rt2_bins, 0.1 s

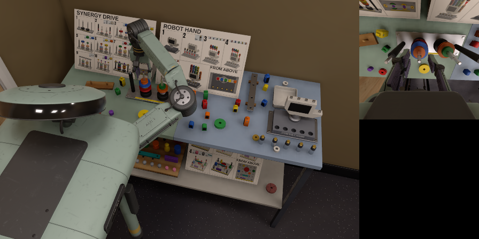R 720 6 144, 0 0 -100, 5 -100 0, 43. Base. Camera -271 -419 1175, 60 15 -79, 25 -97 0

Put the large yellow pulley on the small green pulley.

0 119 125 135 128 128 128 163 128 128 128
